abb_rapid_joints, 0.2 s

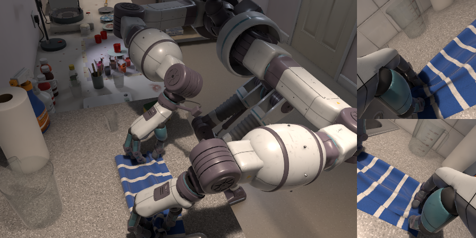R joints 135 -23 -90 82 -119 92 -79, 552 487 170, 2 5 -100, 100 8 2, 22, tips 22 39 152, 30 78 154, 6 85 154. L joints -31 78 79 96 96 -65 -16, 581 723 171, 1 0 -100, -99 16 -1, 26, tips 22 -36 152, 30 -82 154, 6 -82 155. Torso joints 287. Camera 650 1127 832, -22 -75 -63, -96 28 1
T_ROB_R: MoveAbsJ [135.3,-23.4,-90.2,82.1,-118.9,92.4,-78.5], vmax, fine, tool0;
T_ROB_R: g_MoveTo 22.4;
T_ROB_R: Set_thumb [21.9,38.7,152.5];
T_ROB_R: Set_index [29.5,77.9,154.2];
T_ROB_R: Set_middle [5.6,85.1,153.7];
T_ROB_L: MoveAbsJ [-31.0,78.0,78.7,96.5,96.4,-65.4,-16.1], vmax, fine, tool0;
T_ROB_L: g_MoveTo 26.1;
T_ROB_L: Set_thumb [21.7,-35.6,152.4];
T_ROB_L: Set_index [29.8,-82.1,153.8];
T_ROB_L: Set_middle [5.9,-82.2,154.6];
Set_torso [286.9];

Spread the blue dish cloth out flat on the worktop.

T_ROB_R: MoveAbsJ [135.1,-23.5,-90.3,81.8,-118.9,92.2,-78.6], vmax, fine, tool0;
T_ROB_R: g_MoveTo 25.6;
T_ROB_R: Set_thumb [20.9,35.5,152.6];
T_ROB_R: Set_index [29.5,78.9,154.2];
T_ROB_R: Set_middle [5.6,85.0,154.1];
T_ROB_L: MoveAbsJ [-30.9,78.0,78.6,96.3,96.5,-65.3,-16.3], vmax, fine, tool0;
T_ROB_L: g_MoveTo 28.6;
T_ROB_L: Set_thumb [21.4,-33.4,153.0];
T_ROB_L: Set_index [29.8,-82.4,153.9];
T_ROB_L: Set_middle [5.9,-81.7,154.0];
